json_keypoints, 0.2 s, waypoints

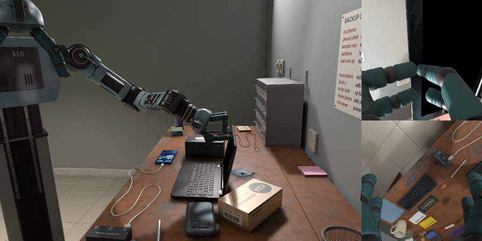R 551 18 410, 0 0 -100, 0 100 0, 112, tips 19 -66 131, 19 66 131, -19 66 131, -19 -66 131. L 567 560 169, 60 60 -53, -38 -38 -85, 0, tips 1 0 132, 19 -13 105, -19 -13 106, -19 13 106. Camera 1145 -33 416, -80 56 -22, 58 81 -4
{"right": {"points": [550.9, 18.5, 529.5, 550.8, -47.6, 409.6, 550.7, 84.1, 409.4], "thumb": [18.6, -65.8, 131.2], "index": [18.6, 65.7, 131.2], "middle": [-18.6, 65.7, 131.2], "ring": [-18.6, -65.7, 131.2]}, "left": {"points": [494.7, 488.5, 232.5, 563.0, 556.2, 160.1, 570.6, 563.8, 177.0], "thumb": [1.3, -0.1, 132.1], "index": [18.6, -12.7, 105.2], "middle": [-18.6, -12.9, 105.6], "ring": [-18.6, 12.6, 105.7]}}

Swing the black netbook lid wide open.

{"right": {"points": [550.8, 18.3, 529.5, 550.8, -47.6, 409.6, 550.7, 84.1, 409.5]}, "left": {"points": [495.3, 488.9, 232.4, 563.7, 556.6, 160.0, 571.2, 564.2, 176.9], "thumb": [1.5, -1.0, 132.0], "index": [18.6, -13.4, 105.5], "middle": [-18.6, -13.2, 105.2], "ring": [-18.6, 13.0, 106.3]}}
